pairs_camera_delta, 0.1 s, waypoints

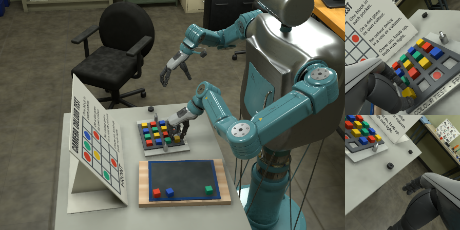R 20 -151 1779, 9 78 62, -95 25 -18, 96, tips 15 -12 123, 21 106 124, 4 106 125. L 18 82 1537, -2 80 60, 97 -12 20, 10, tips 15 -29 124, 15 -64 126, 7 -45 63. Base. Camera 1024, 2 -80 -60

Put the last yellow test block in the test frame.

R: position x=+0 y=+0 z=+0 thumb thumb_x=+0 thumb_y=+0 thumb_z=+0 | L: position x=+0 y=+0 z=+0 rotation rx=+0.0 ry=+0.3 rz=+0.3 grip=+3 thumb thumb_x=+0 thumb_y=+2 thumb_z=+0 index index_x=+0 index_y=-3 index_z=+0 middle middle_x=+0 middle_y=+0 middle_z=+0 | base forward=+0 left=-1 turn_left=+0.0
